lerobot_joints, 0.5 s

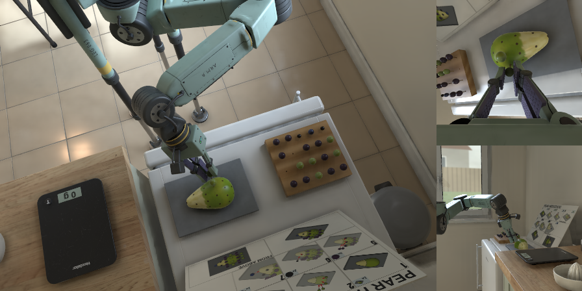R joints -52 104 77 134 100 93 -46, 657 -76 925, 47 11 -87, -51 -77 -38, 16. Torso joints 617. Base. Camera 861 -132 1699, -30 14 -94, 59 81 -6
{"j1.pos": -51.9, "j2.pos": 104.2, "j3.pos": 76.5, "j4.pos": 134.0, "j5.pos": 99.6, "j6.pos": 93.0, "j7.pos": -45.7, "grip.pos": 13, "t1.pos": 616.6, "forward.pos": 0.0, "left.pos": 0.0, "turn_left.pos": 0.0}

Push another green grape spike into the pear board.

{"j1.pos": -52.4, "j2.pos": 104.5, "j3.pos": 75.3, "j4.pos": 134.7, "j5.pos": 98.7, "j6.pos": 93.5, "j7.pos": -46.0, "grip.pos": 10, "t1.pos": 617.0, "forward.pos": 0.1, "left.pos": 0.2, "turn_left.pos": 0.0}
